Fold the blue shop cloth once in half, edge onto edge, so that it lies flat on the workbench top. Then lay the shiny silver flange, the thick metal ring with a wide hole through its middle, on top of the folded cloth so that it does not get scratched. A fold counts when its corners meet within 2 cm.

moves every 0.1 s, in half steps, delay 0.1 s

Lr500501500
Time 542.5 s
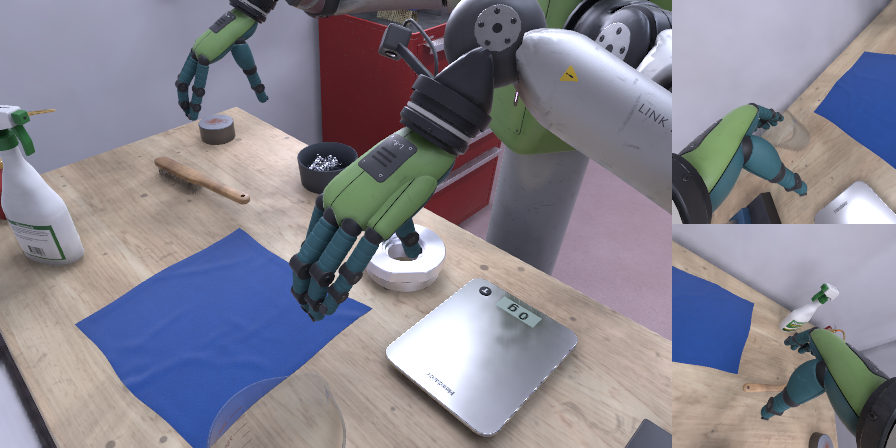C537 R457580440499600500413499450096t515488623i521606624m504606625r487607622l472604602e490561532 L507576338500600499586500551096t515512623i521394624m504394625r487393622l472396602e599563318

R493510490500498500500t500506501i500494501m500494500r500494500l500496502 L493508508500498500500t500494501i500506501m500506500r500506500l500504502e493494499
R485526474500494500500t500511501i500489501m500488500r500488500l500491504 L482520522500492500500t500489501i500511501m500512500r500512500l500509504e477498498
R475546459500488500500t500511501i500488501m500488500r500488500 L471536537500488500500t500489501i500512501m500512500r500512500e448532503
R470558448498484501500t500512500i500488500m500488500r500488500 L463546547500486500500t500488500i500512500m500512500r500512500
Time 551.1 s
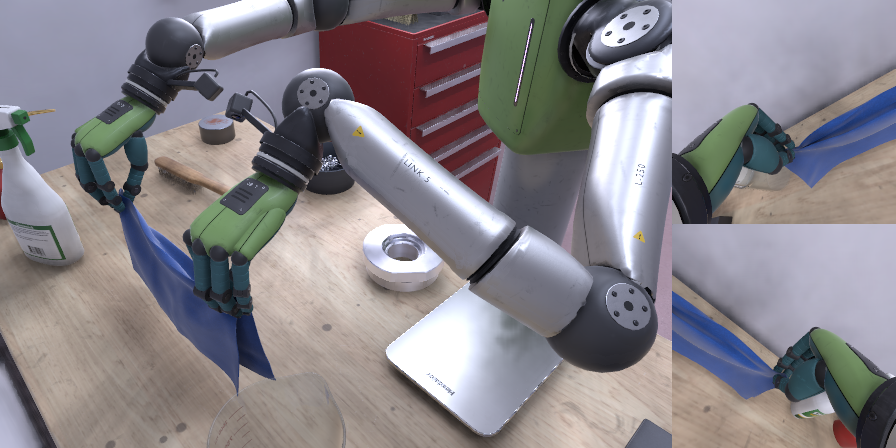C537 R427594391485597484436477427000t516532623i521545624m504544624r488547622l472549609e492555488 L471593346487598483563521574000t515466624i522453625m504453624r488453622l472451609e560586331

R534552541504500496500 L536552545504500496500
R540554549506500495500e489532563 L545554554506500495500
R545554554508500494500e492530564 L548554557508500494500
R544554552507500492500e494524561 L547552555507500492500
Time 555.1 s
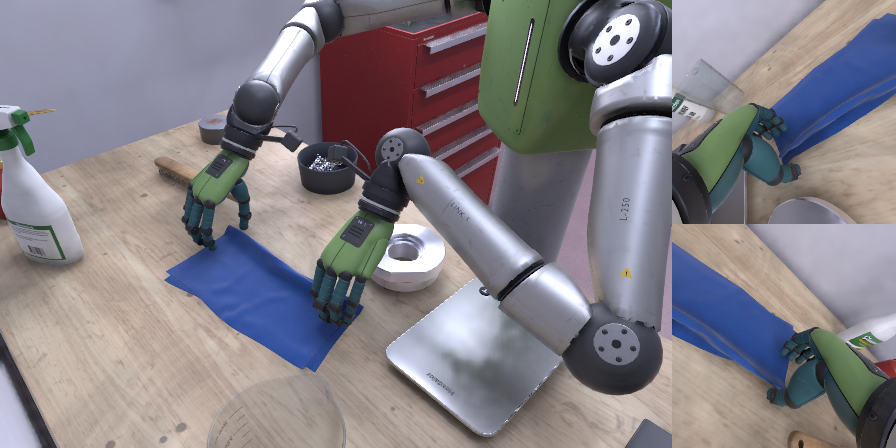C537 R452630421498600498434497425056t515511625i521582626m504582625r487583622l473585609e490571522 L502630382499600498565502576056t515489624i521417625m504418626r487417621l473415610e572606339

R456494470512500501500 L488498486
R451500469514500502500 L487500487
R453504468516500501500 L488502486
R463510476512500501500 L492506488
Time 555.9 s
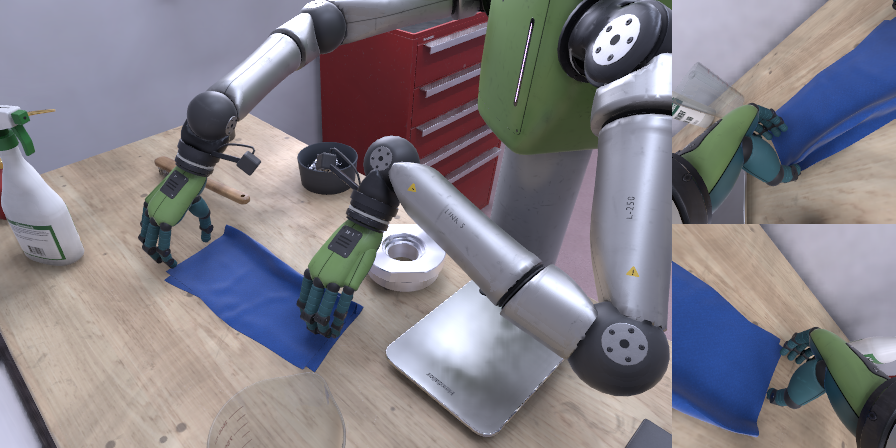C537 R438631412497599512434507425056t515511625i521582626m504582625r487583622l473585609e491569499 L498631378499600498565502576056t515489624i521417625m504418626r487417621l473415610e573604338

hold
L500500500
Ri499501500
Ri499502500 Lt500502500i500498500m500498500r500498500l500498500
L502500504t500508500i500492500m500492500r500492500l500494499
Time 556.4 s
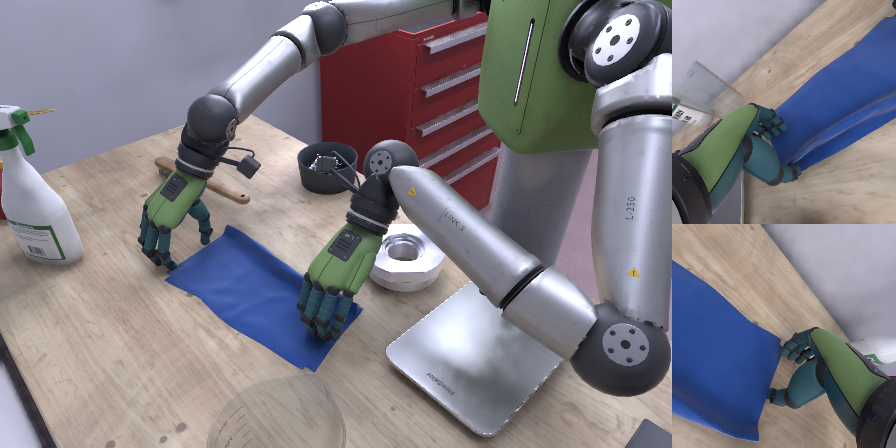C537 R438632411496599512434507425056t515511625i521581625m504582625r487583622l473585609e491570499 L498632378499600498565502576056t515489624i521417625m504418626r487417621l473415610e573604338

L504500507l500494499
L505500506l500495499
R500502500 L504500504
Ri500502500
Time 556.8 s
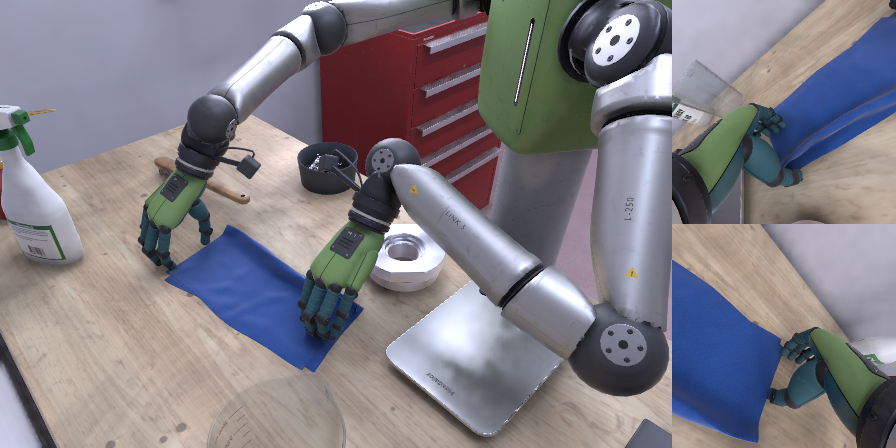C537 R438632411496599512434507425056t515511625i521582625m504582625r487583622l473585609e491570499 L499632379499600498565502576071t515496624i521410625m504410626r487410621l472408608e573605338

hold
hold
R498502496i501502500 L500494500
R496502493 L500488500
R495502489
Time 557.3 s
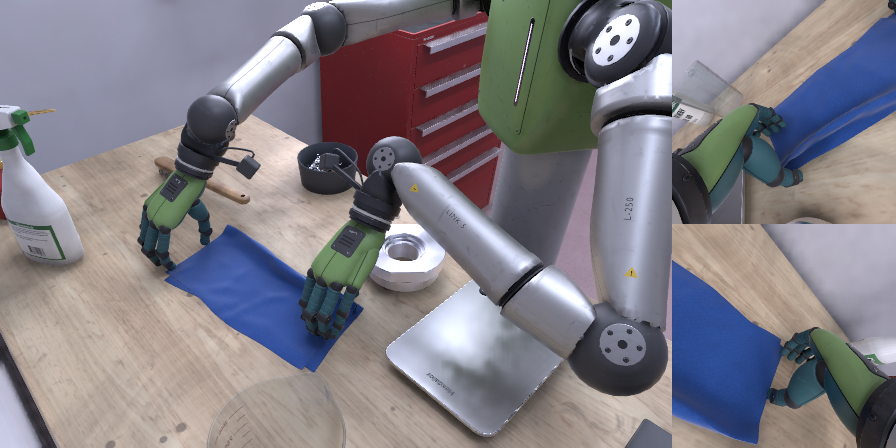C537 R438632411496599512434507425056t515511625i521582625m504582625r487583622l473585609e492570499 L499631379499600498565502576072t515497624i521410625m504410626r487409621l472408608e573605338

R495502489
R495502489
R496502488
hold
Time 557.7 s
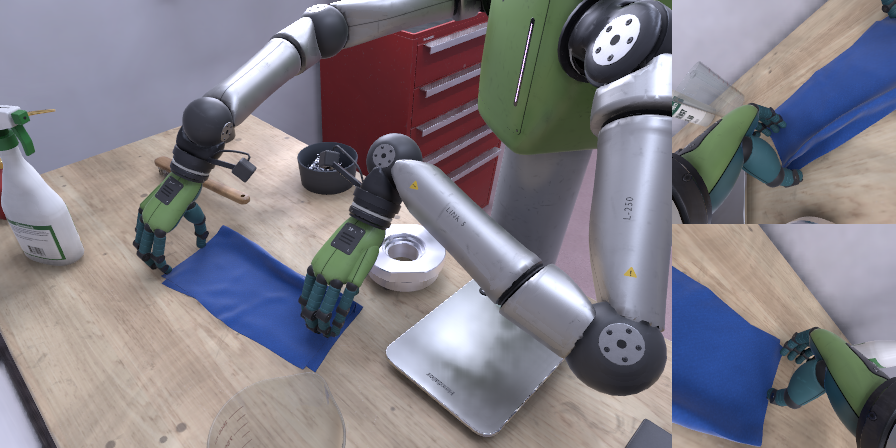C537 R436632409496599512434507425056t515511625i521582625m504582625r487583622l473585609e492570496 L499630379499600498565502576072t515497624i521410625m504410626r487409621l472408608e573605338

hold
hold
L493486512
L484474526e459502516
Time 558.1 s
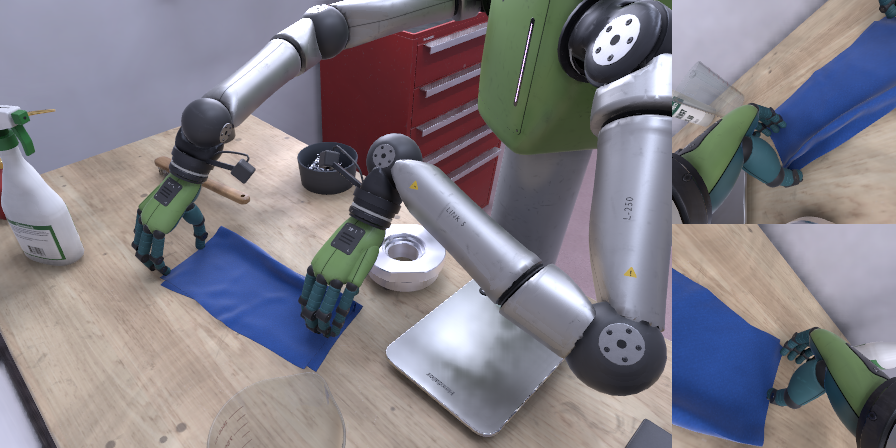C537 R436632409496599512434507425056t515511625i521582625m504582625r487583622l473585609e492570495 L499630379499600498565502576072t515497624i521410625m504410626r487409621l472408608e573605338

L478478542501498497500e436486516
L478490551502496495500e415448500
Ri500502501 L477496556501496493500e403418492
L476498565501494493500e394412508
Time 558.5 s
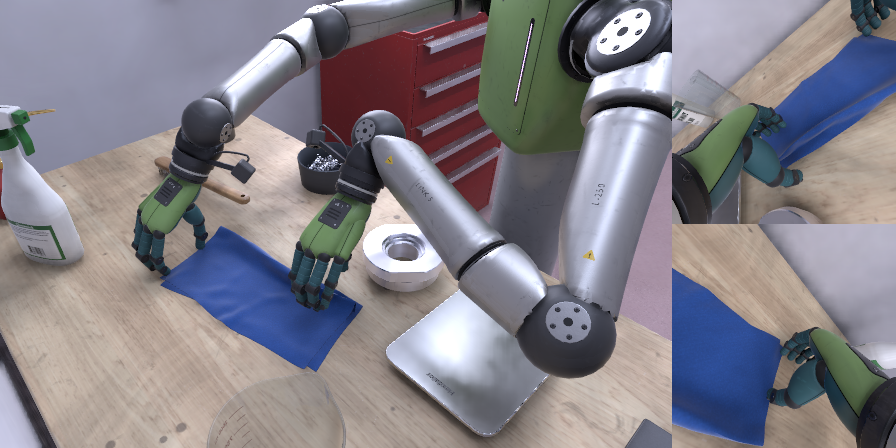C537 R436632409496599512434507425056t515511625i521582625m504582625r487583622l473585609e492570495 L495626389501600499564500577072t515497624i521410625m504410626r487409621l472408608e560601340

L473502576502494490500e393422531
L474504578502494490500e403440548
L476506574501494493500e419456553
L484514553502496495500e448470539
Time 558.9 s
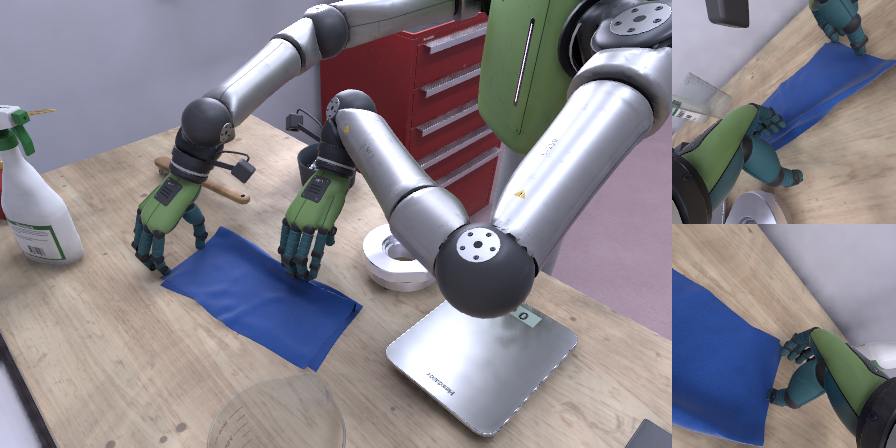C537 R436632408496599512434506425056t515511625i521582626m504582625r487583622l473585609e492570495 L489627405508600499560496580072t515497624i521410625m504410626r487409621l472408608e537584346

L489520528e472478520
Ri500503499 L494522510e488486508
L496518504e493492504
L498512501e498496501
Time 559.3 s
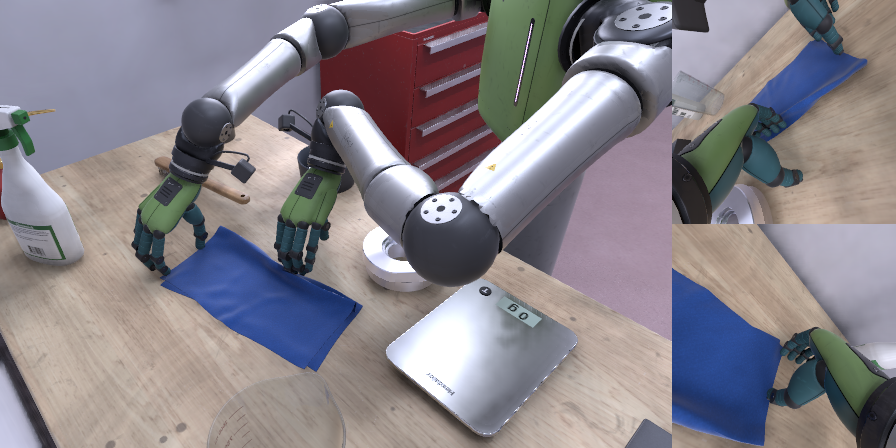C537 R436632408496599512434506425057t515511625i521582626m504582625r487583622l473585609e492570495 L487631411509600500559495581072t515497624i521410625m504410626r487409621l472408608e529579352

Ri500502500
Li501500500
Ri500501500
hold
L500506500
R499502498 L500508500m500500499e497492499
R498502496i500500501
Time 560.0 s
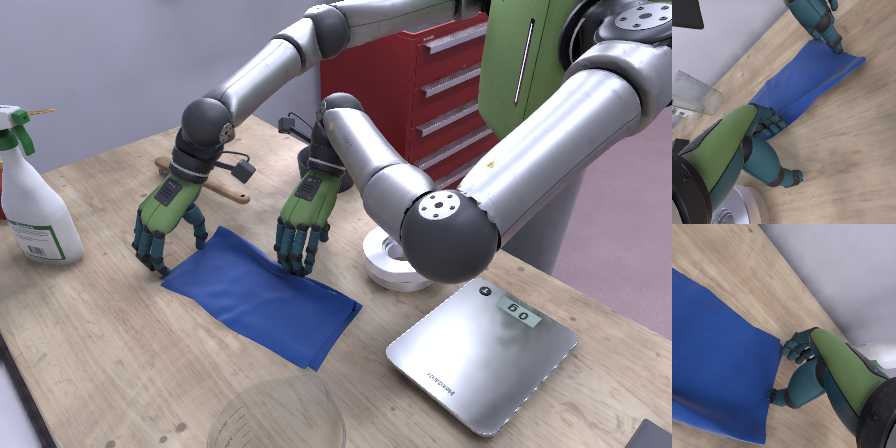C537 R436632408496599512434507425057t515511625i521583625m504582625r487583622l473585609e492570495 L487632411509600500559495581072t515497624i521410625m504410625r487409621l472408608e529579352

R496502493
R496502493 Lm501500500
R496502493
R496502493 Lm500500501
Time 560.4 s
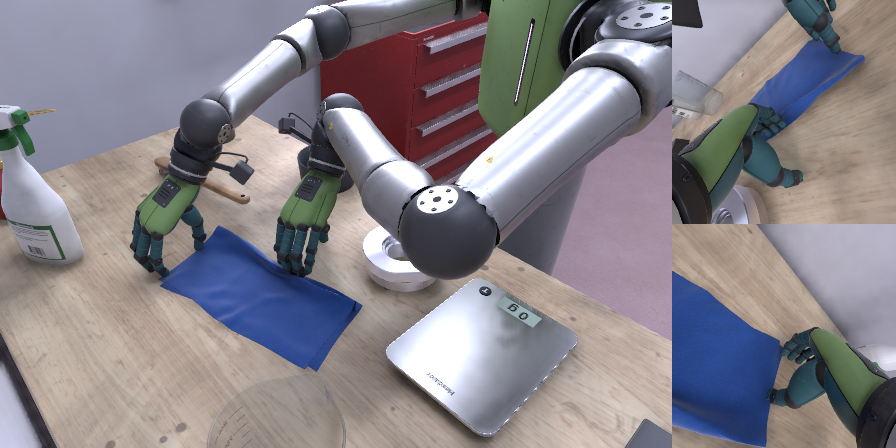C537 R436632407496599512434507425056t515511625i521581626m504582625r487583622l473585609e493570493 L487632411508600499559496581072t515497624i521410625m504410625r487409621l472408608e528577352

R496502493
Li502500501
hold
Ri501502499
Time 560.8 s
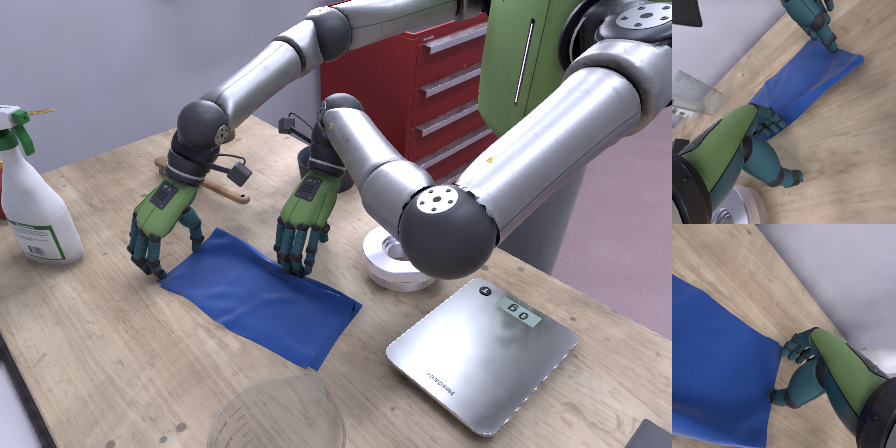C537 R436632406496599512434507425056t515511625i521582626m504582625r487583622l473585609e493570491 L487632411508600499559496581072t515497624i521410626m504410625r487409621l472408608e528577352

Lm500499500
R498498501i501502499 L502502499
R496482502 L504486496i501500500e498478492
R496464504 L507464492e496452487
R495448512497502499500i499499500e487466520 L517446489502502499500e498432479
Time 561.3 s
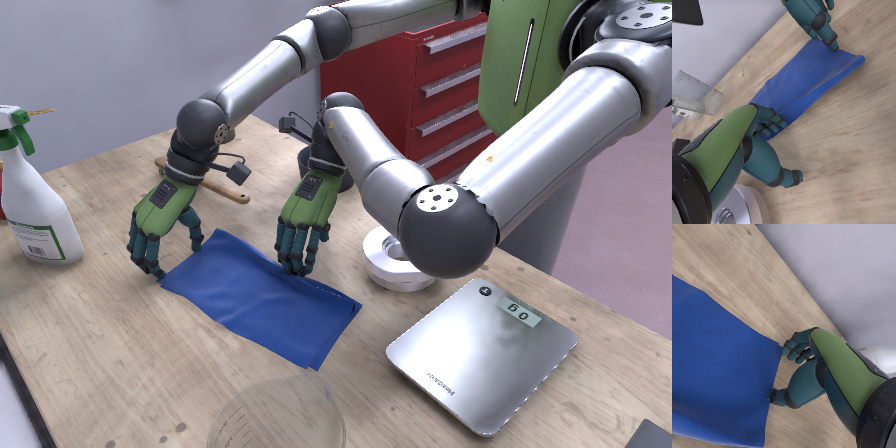C537 R435631406496599512434507425057t515511625i522584625m504582625r487583622l473585609e493569492 L488631411509600500559495581072t515497624i522410626m504409625r487409621l472408608e528575351

R495438522497504499500 L530444485504508498500i499500499e507424470
R494436543495508498500 L552456479507514496500m500501500e529426454
R495438558490510498500 L573472475511520495500e548438443
R492436573488514499500 L586486471513524496500e569462432
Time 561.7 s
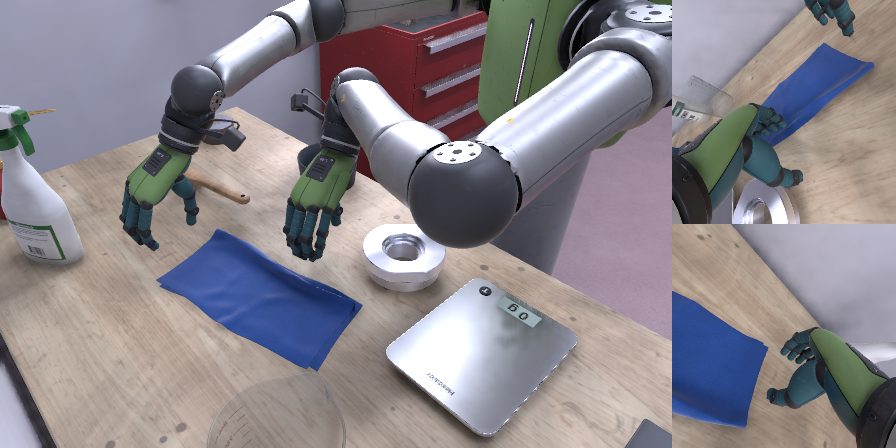C537 R434618411497599510432505427057t515511625i521583625m504582625r487583622l473585609e490562499 L494620407510600502563492577072t515497624i521410625m504409625r487409621l472408608e530560345

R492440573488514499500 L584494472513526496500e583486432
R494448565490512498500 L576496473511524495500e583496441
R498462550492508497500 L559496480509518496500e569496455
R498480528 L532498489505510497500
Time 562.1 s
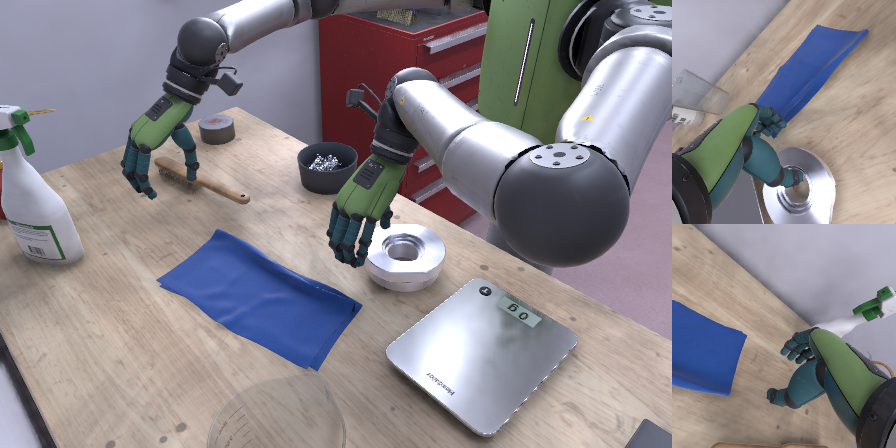C537 R433606426498600502425499434057t515511625i521583625m504582625r487583622l473585609e488557518 L512618402514599509576484564072t515497624i521410625m504410625r487409621l472408608e546555331

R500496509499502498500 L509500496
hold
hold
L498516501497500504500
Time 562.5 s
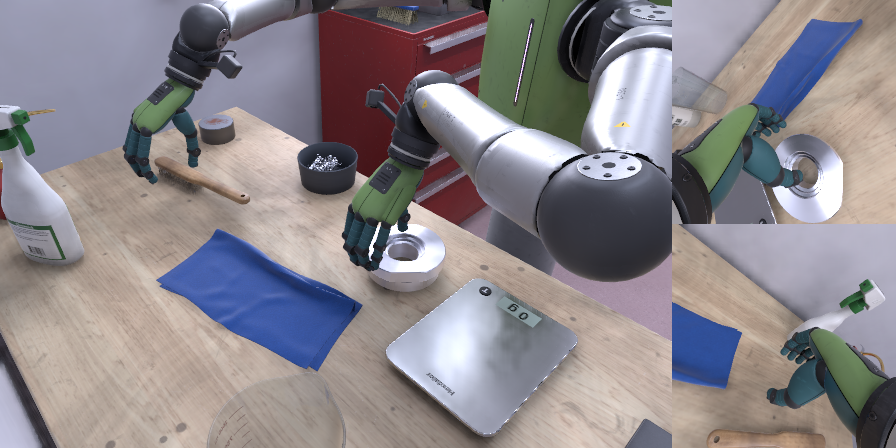C537 R433603429499600500424499435057t515511625i521583625m504582625r487583622l473585609e488556522 L516618400515598511578481560072t515497624i521410625m504410625r487409621l472408608e552555328

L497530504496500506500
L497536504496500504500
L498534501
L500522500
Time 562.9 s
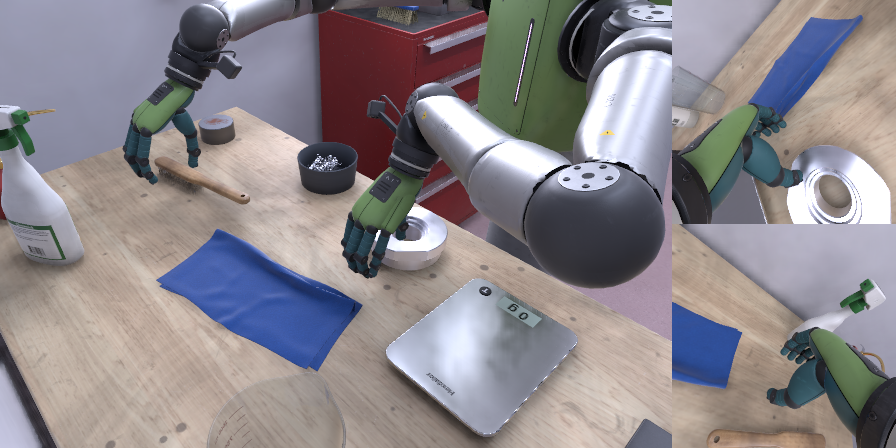C537 R433603429499600500424499435057t515511625i521583625m504582625r487583622l473585609e488556522 L516623400512599508579485560072t515497624i521410625m504410625r487409621l472408608e550558329

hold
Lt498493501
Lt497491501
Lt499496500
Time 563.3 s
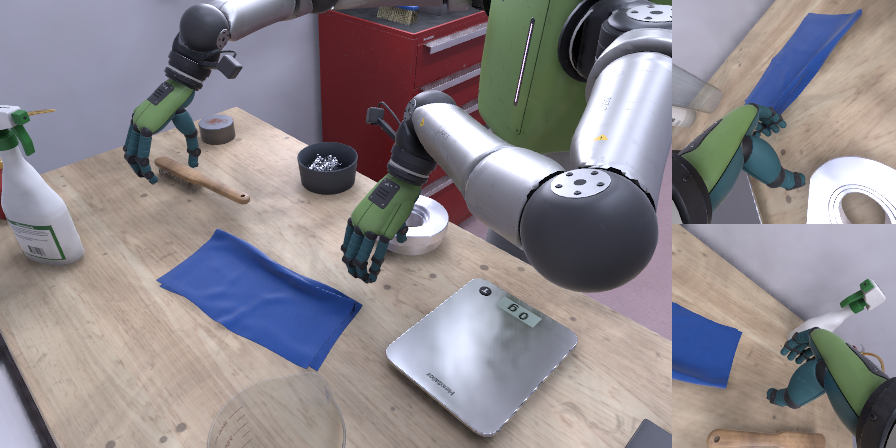C537 R433603429499600500424499435057t515511625i521583625m504582625r487583622l473585609e488556522 L516625401513599509578484560074t516499624i521410625m504410625r487409621l472408608e550559329

Lt500499500
L500490500t501502500
L500476500
L502464499
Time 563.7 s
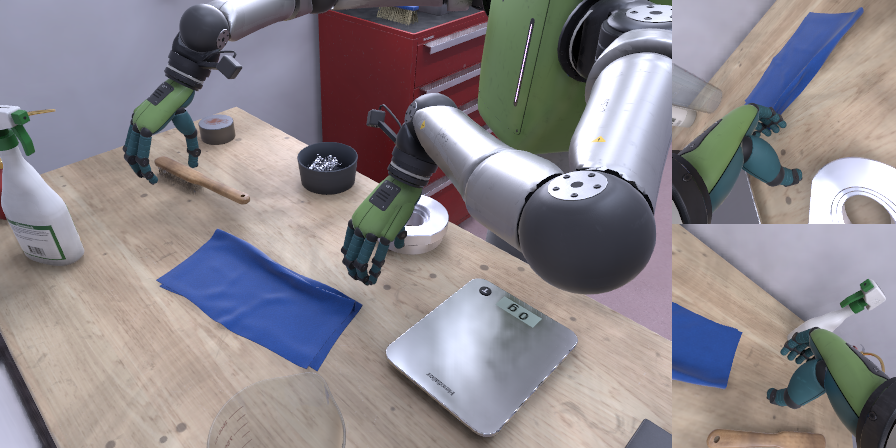C537 R433603429499600500424499435057t515511625i521583625m504582625r487583622l473585609e488556522 L516625400512599508579485560071t515496625i521410625m504410625r487409621l472408608e549559330

L500460500
L500468500
hold
hold
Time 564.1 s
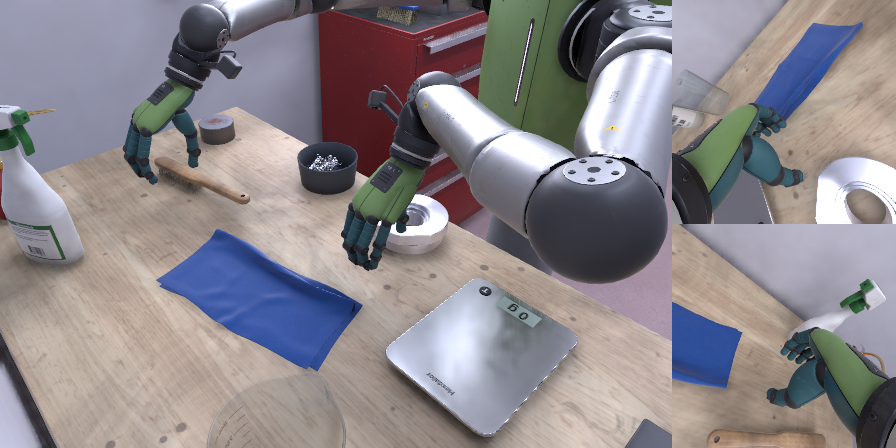C537 R433603429499600500424499435057t515511625i521583625m504582625r487583622l473585609e488556522 L516617400512599508579486560072t515497625i521410625m504410625r487409621l472408608e550556329

hold
L504500522e472496516
L509502549500498500500e441502538
R498500501 L513502572500496500500e417512561
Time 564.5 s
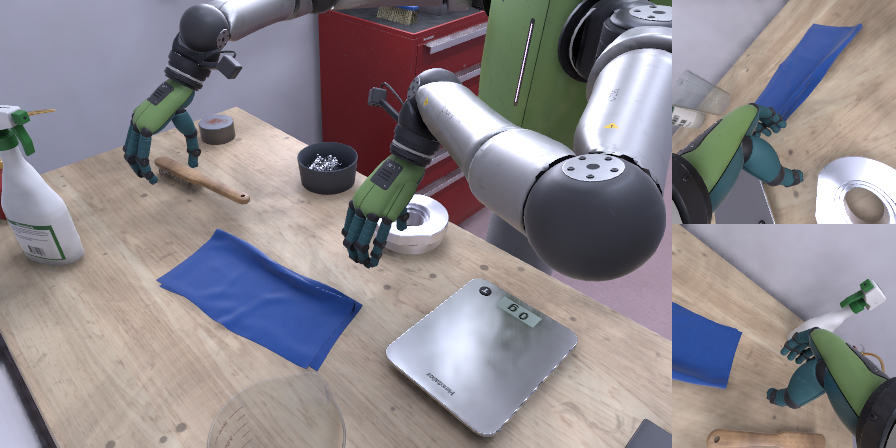C537 R433603429499600500424499435057t515511625i521583625m504582625r487583622l473585609e488556522 L516617402512599508579485560072t515497625i521410625m504410625r487409621l472408608e548556330

L518500582500496500500e407504577
L518500573500496500500e416486577
L514502556e437476567
L507502532e466484539
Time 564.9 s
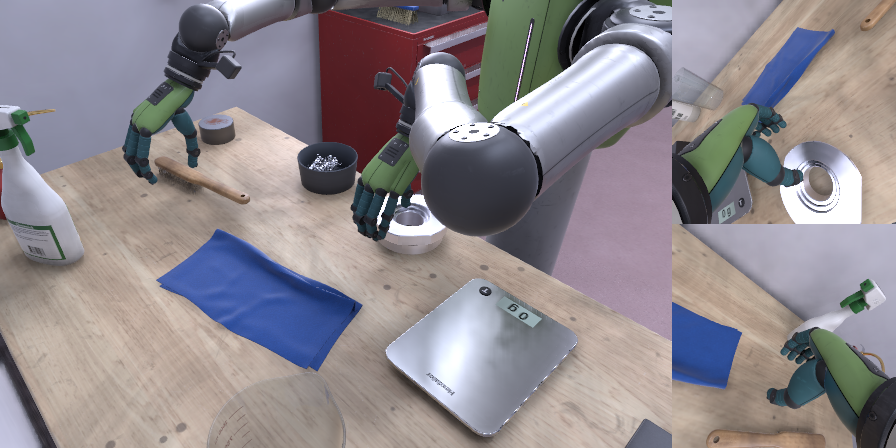C537 R433603429499600500424499435057t515511625i521583625m504582625r487583622l473585609e488556522 L520617418511599508577486562072t515497625i521410625m504410625r487409621l472408608e529556345

hold
hold
hold
L500508500
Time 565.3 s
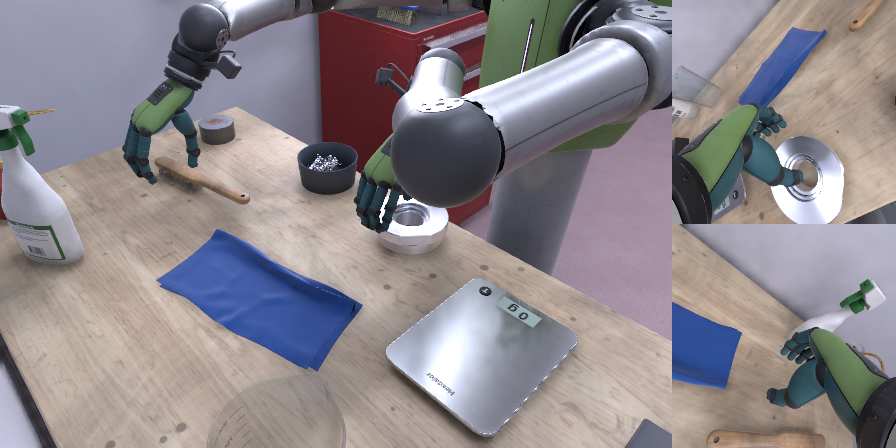C537 R433603429499600500424499435057t515511625i521583625m504582625r487583622l473585609e488556522 L521617422512599509577486563072t515497625i521410625m504410625r487409621l472408608e525554350

L502520499
L502528499
L502532499
L502528499
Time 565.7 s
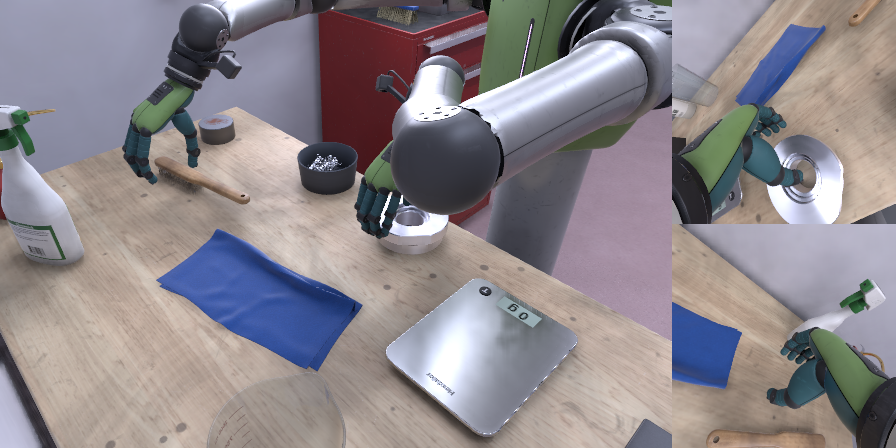C537 R433603429499600500424499435057t515511625i521583625m504582625r487583622l473585609e488556522 L521621422512599509577485563072t515497625i521410625m504410625r487409621l472408608e525556350

L502522499
L500512500
hold
hold
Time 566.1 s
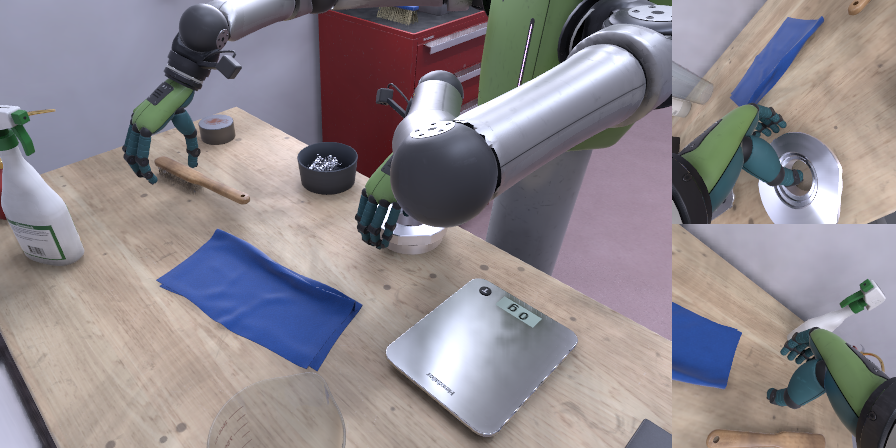C537 R433603429499600500424499435057t515511625i521583625m504582625r487583622l473585609e488556522 L521626422512599509577485563072t515497625i521410625m504410625r487409621l472408608e525559350

hold
L500514500t500496500i500507501m500505500r500506500l500508501
L498524501
L500518500i500506500m500505500l500507501
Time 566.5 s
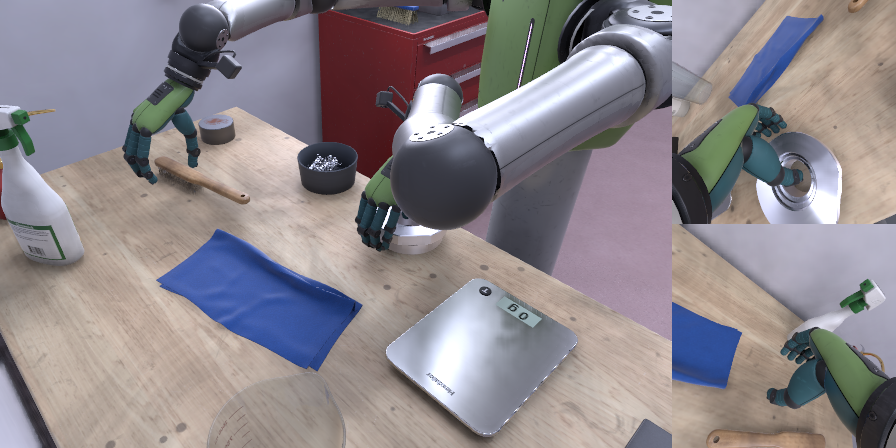C537 R433603429499600500424499435057t515511625i521583625m504582625r487583622l473585609e488556522 L521628422512599509577485563068t515495625i521413625m504412625r487412621l472412609e525560351

L500506500t500496500i500504500m500505500r500505500l500505500
Li500504500m500505500r500505500l500505500
Lt500496500i500505500m500505500r500505500l500505500
Lt500496500i500505500m500505500r500505500l500505500
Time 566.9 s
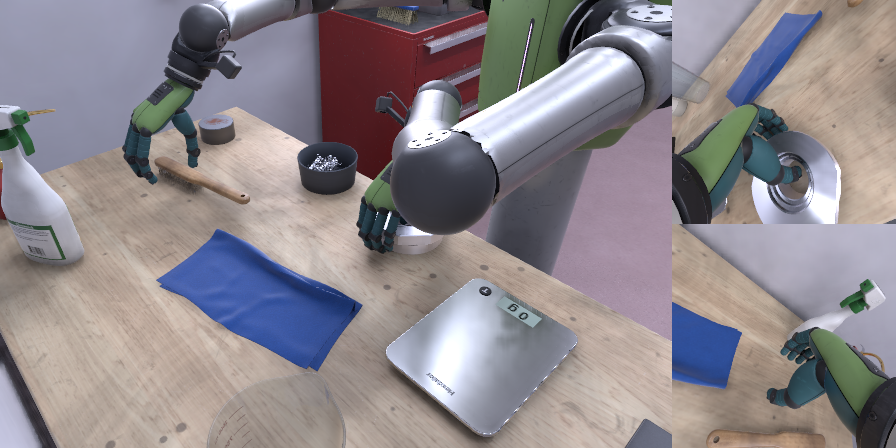C537 R433603429499600500424499435057t515511625i521583625m504582625r487583622l473585609e488556522 L521629422512599509577485563057t515491625i521419626m504418625r487419621l472420609e525562351

Lt500496500i500505500m500505500r500505500l500505500
Lt500496500i500505500m500505500r500505500l500505500
Lt500496500i500506500m500505500r500505500l500505500
Lt500495500i500506500m500505500r500505500l500505500
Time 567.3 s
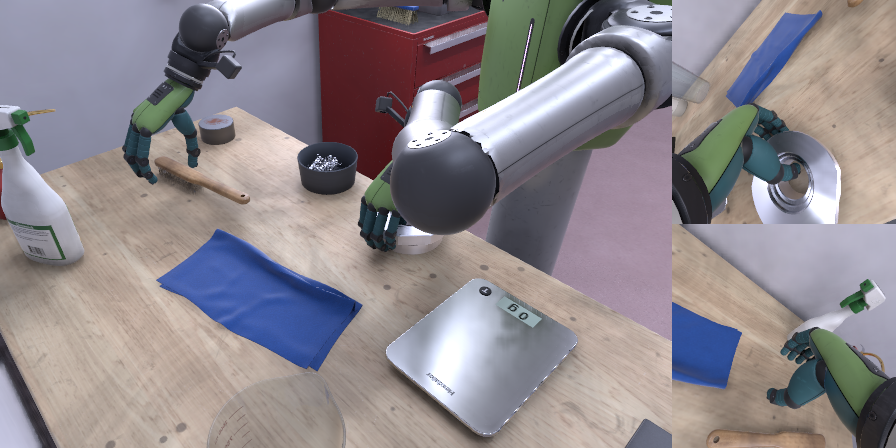C537 R433603429499600500424499435057t515511625i521583625m504582625r487583622l473585609e488556522 L521629422512599509577485563047t515487625i521426626m504424625r487424621l472426609e525562351

Lt500495500i500506500m500505500r500505500l500505500
Lt500495500i500506500m500505500r500505500l500505500
Lt500495500i500506500m500505500r500505500l500505500
L500498500t500499500i500501500m500505500r501500500l500505500
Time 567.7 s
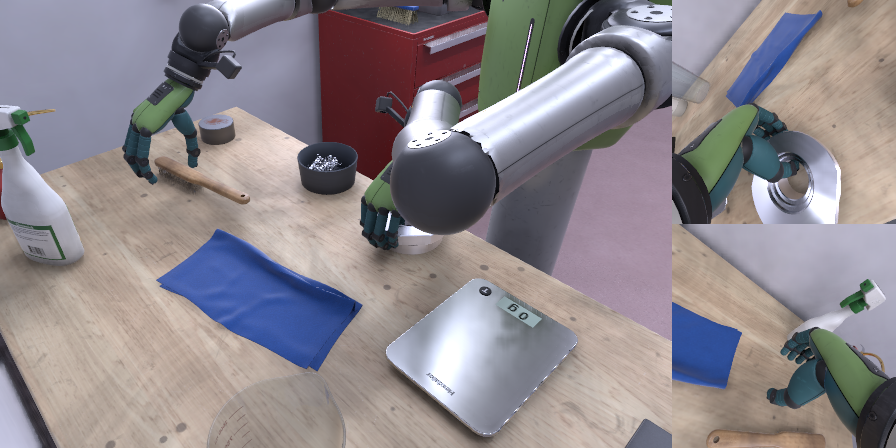C537 R433603429499600500424499435057t515511625i521583625m504582625r487583622l473585609e488556522 L521629422512599509577485563036t515482625i521431626m504430625r487430622l472432609e525562351

L500488500503500496500t500498499i500503499m500501499r500501500e502486495
L500474500504500496500t501483496i499510497m500503498r500502499e507476488
L494456496507498492500t502469491i499519494m500508496r500504499e515468477
L486446489508500489500t504461486i499523492m500511496r500505499e526462467
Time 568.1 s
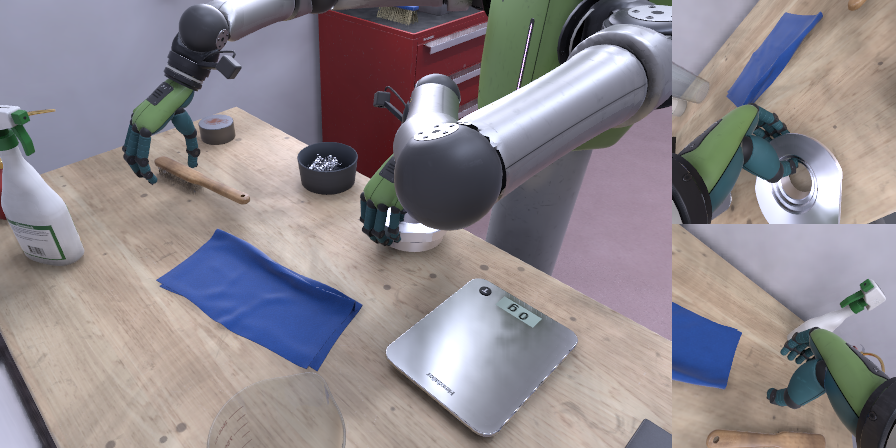C537 R433603429499600500424499435057t515511625i521583625m504582625r487583622l473585609e488556522 L521626422515598511576482562031t515479624i521434625m504432625r487431621l472436609e526559349

L468442480508500489500i499520493e537456457
L455446473510500488500i499522493m501511497r500505499l500501500
L438454460509500491500i499523492
L426472450507500492500m501511496
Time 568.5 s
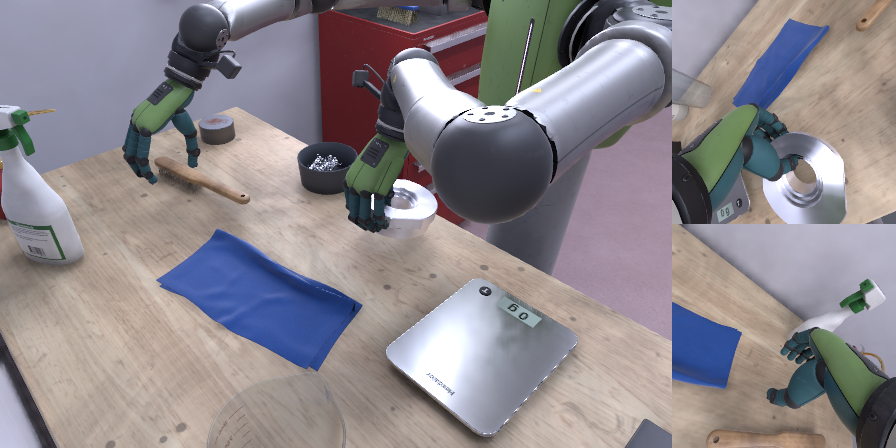C537 R433603429499600500424499435057t515511625i521583625m504582625r487583622l473585609e488556522 L514616417522596516574473561028t517476624i520433626m504433625r487432621l472436609e533552342

L416486443505500493500t502464485i500524491
L415494442504500496500e529496477
L415496442504500496500e520494486
L415496442e512496492
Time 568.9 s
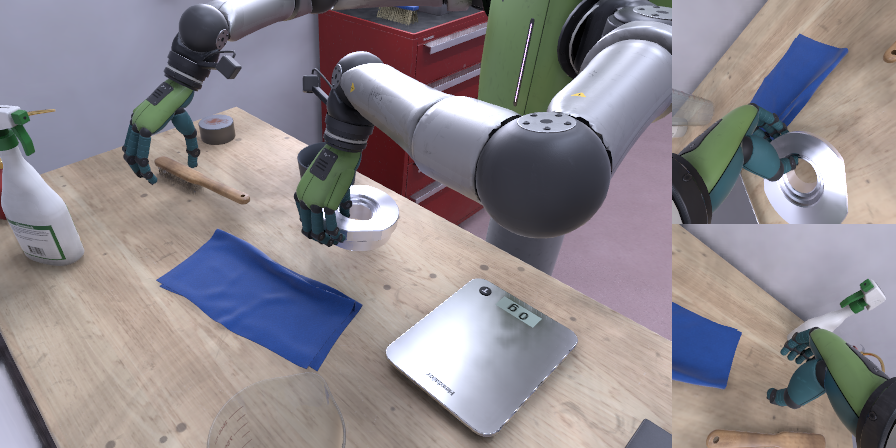C537 R433603429499600500424499435057t515511625i521583625m504582625r487583622l473585609e488556522 L496614405525595519573469560028t517476624i521433626m504432625r487433621l472437609e541550335

L414496444504500496500t501465485e502498499
L414496444e496500504
L417496445504498496500e490500507
L419498444e486502512
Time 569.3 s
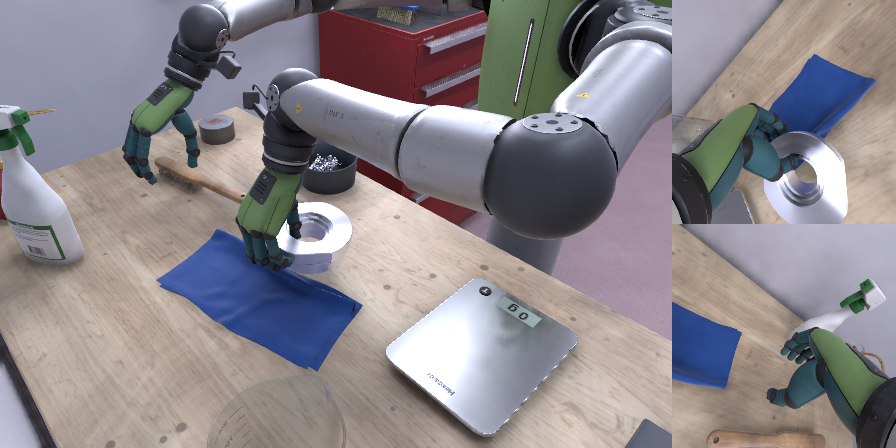C537 R433603429499600500424499435057t515511625i521583625m504582625r487583622l473585609e488556522 L478615393527594521573466560028t517476624i522433626m504432625r487433621l472437609e541550334

L426506450504500498500e482506513
L437514458e481510516
L454516469t500465486r501505499e483510515
L468512480501500497500e486508512
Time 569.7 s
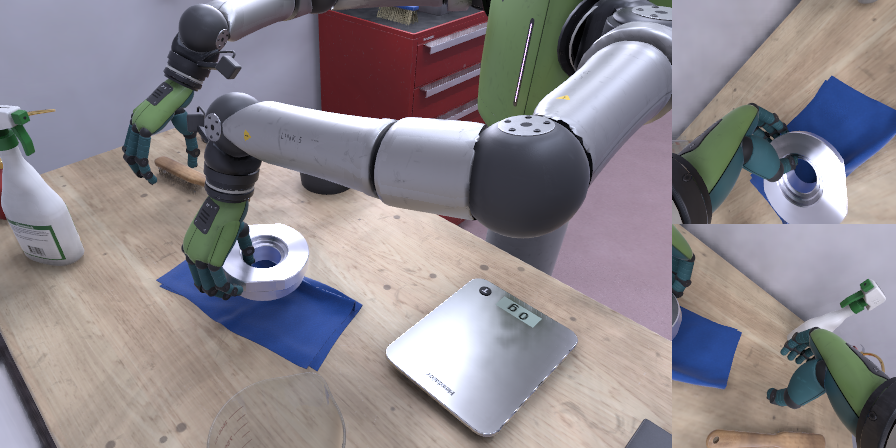C537 R433603429499600500424499435057t515511625i521583625m504582625r487583622l473585609e488556522 L463618382528593522572464559028t516476624i522433626m504432625r487433621l472437609e538552337

L484506490e490504507
Le497500504
hold
hold
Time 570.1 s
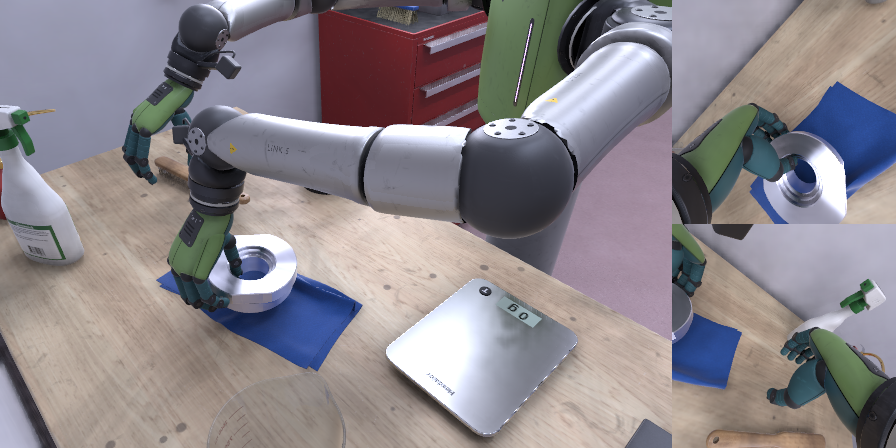C537 R433603429499600500424499435057t515511625i521583625m504582625r487583622l473585609e488556522 L460620380528593522572464559028t516476624i522433626m504432626r487432622l472437609e536553339

L500494500504500498500
hold
L501500502503500496500
L501510502
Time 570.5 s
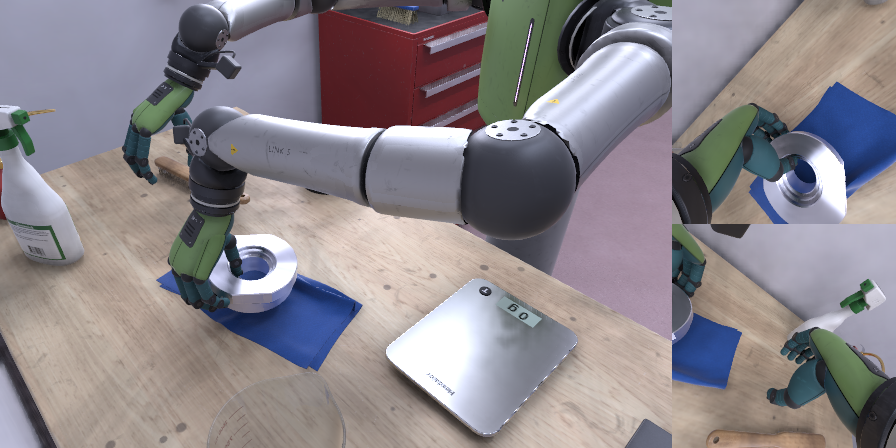C537 R433603429499600500424499435057t515511625i521583625m504582625r487583622l473585609e488556522 L460620380528593522572464559028t516476624i522433626m504432626r487432622l472437609e536553338

L500520500503500496500
L501524497
L500522500
L501514502
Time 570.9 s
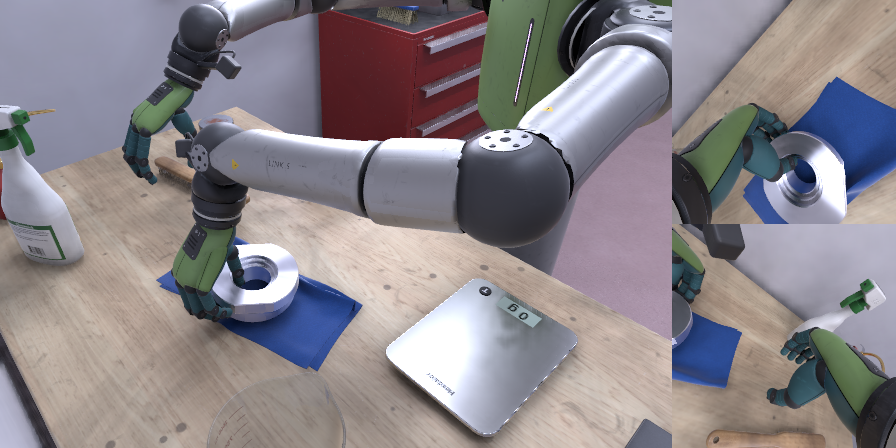C537 R433603429499600500424499435057t515511625i521583625m504582625r487583622l473585609e488556522 L460626380529593523572463559028t516476624i522433626m504432626r487432622l472437609e536555339

L501504502
L500500500
hold
hold
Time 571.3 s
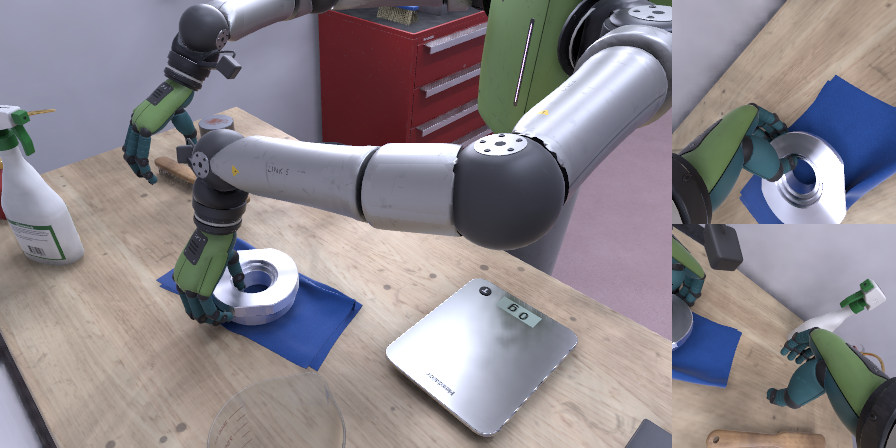C537 R433603429499600500424499435057t515511625i521583625m504582625r487583622l473585609e488556522 L460627381529593522572463559028t516476624i522433626m504433625r487433621l472437609e535557339

hold
L502502499500500500500t500471491i499520494m500509497r501504499
Lt500489497i499508498m500504499r500502500
Lt499500500i500499500m500499500r500499500
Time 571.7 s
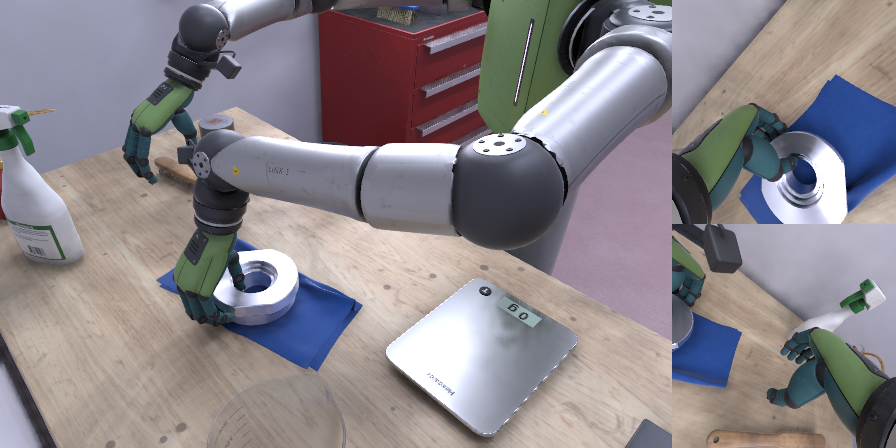C537 R433603429499600500424499435057t515511625i521583625m504582625r487583622l473585609e488556522 L460628381528593521572464559028t516476624i522433626m504433625r488433621l472437609e535557339

L502500499t499501500i500499500m500498500r500498500l500498500
Lt499501500i500498500m500497500r500497500l500497500
Lt499501500i500498500m500497500r500497500l500496500
Lt500504499i500495499m500495500r500495500l500494500
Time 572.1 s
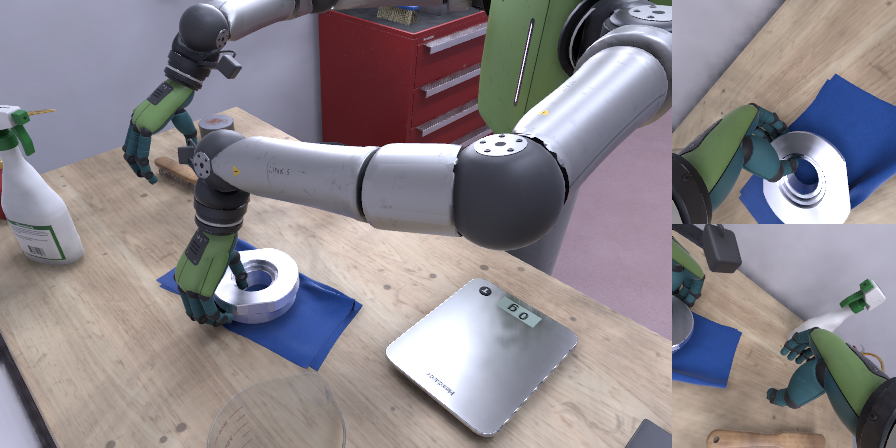C537 R433603429499600500424499435057t515511625i521583625m504582625r487583622l473585609e488556522 L460628381529593522572464559033t516479624i522431626m504431625r488431621l472435609e535557339

Lt499508499i500490499m500490500r500490500l500487500
Lt499511500i500487500m500487500r500487500l500484500
Lt499508500i499491500m500491500r500491500l501488500
Lt500504501l501494500
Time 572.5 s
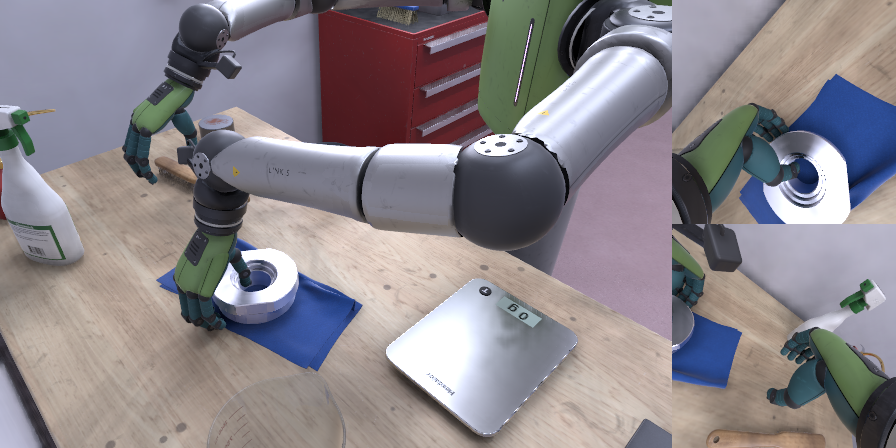C537 R433603429499600500424499435057t515511625i521583625m504582625r487583622l473585609e488556522 L460628381529593522572463559053t515488624i522419625m504419625r488419622l472420609e536557339

Lr500499500l500496500
hold
Lt500499500
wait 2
L500486500
L499470498e501480497
